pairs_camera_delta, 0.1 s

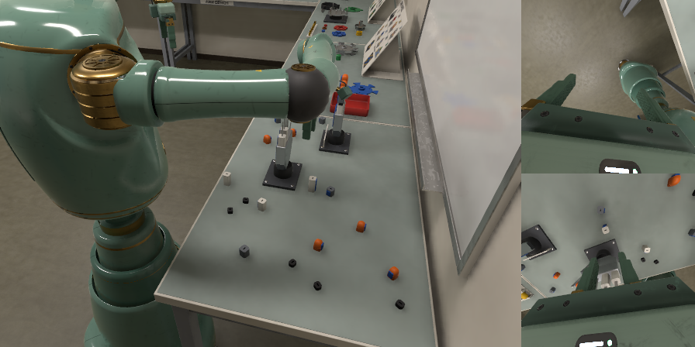R 129 -114 975, 0 79 62, -38 57 -73, 36. L -315 -461 1255, 0 79 61, 42 56 -72, 110. Base. Camera 711, 0 -79 -61

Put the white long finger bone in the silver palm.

R: position x=+4 y=+10 z=+7 rotation rx=+0.0 ry=+7.5 rz=+5.8 | L: position x=+0 y=+0 z=+0 | base forward=+0 left=+0 turn_left=+0.0
